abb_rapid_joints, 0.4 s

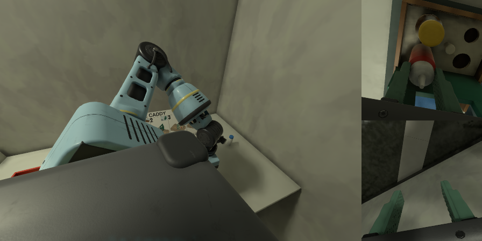R joints 49 108 -38 128 99 -83 51, 271 -474 265, 8 -4 -100, 42 91 -1, 55. L joints -37 126 20 136 86 -51 -122, 288 306 131, 0 0 -100, -16 -99 0, 33. Torso joints 517. Base. Head 62 35. Camera 54 78 609, 39 72 -57, 88 -47 0
T_ROB_R: MoveAbsJ [49.2,107.9,-37.9,128.1,99.4,-83.0,51.4], vmax, fine, tool0;
T_ROB_R: g_MoveTo 54.6;
T_ROB_L: MoveAbsJ [-37.3,126.2,19.6,136.0,86.4,-50.7,-121.6], vmax, fine, tool0;
T_ROB_L: g_MoveTo 32.7;
Set_torso [516.7];
Set_base [0.0,0.0,0.0];
Set_head [61.9,35.0];

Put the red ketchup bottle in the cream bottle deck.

T_ROB_R: MoveAbsJ [49.2,107.8,-37.8,128.1,99.4,-83.0,51.4], vmax, fine, tool0;
T_ROB_L: MoveAbsJ [-38.2,126.4,19.6,135.8,85.6,-50.2,-121.1], vmax, fine, tool0;
T_ROB_L: g_MoveTo 0.3;
Set_base [0.0,-0.1,0.0];
